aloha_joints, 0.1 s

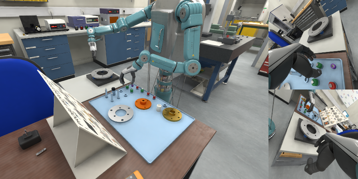R joints 66 17 -41 30 80 -79 -88, 593 -213 102, 0 -1 -100, 9 100 -1, 30, tips 16 16 107, 16 78 107, 6 44 74. L joints 1 24 -17 119 20 -68 2, 404 186 55, 1 1 -100, -91 41 0, 43, tips 15 -18 124, 24 -76 125, 6 -76 125. Torso joints 325. Base. Camera 610 975 514, -26 -80 -53, -96 29 3
[0.022, 0.418, -0.301, 2.075, 0.344, -1.188, 0.043, 0.45, 0.015, -0.018, 0.124, 0.024, -0.076, 0.125, 0.006, -0.076, 0.125, 1.157, 0.303, -0.713, 0.526, 1.399, -1.375, -1.535, 0.31, 0.016, 0.016, 0.107, 0.016, 0.078, 0.107, 0.006, 0.044, 0.074, 0.325, 0.000, 0.000, 0.000]

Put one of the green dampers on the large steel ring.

[0.018, 0.418, -0.302, 2.065, 0.342, -1.173, 0.040, 0.39, 0.015, -0.020, 0.124, 0.024, -0.073, 0.125, 0.006, -0.074, 0.125, 1.157, 0.303, -0.713, 0.526, 1.399, -1.375, -1.535, 0.31, 0.015, 0.015, 0.107, 0.015, 0.078, 0.107, 0.006, 0.044, 0.074, 0.325, 0.000, 0.000, 0.000]
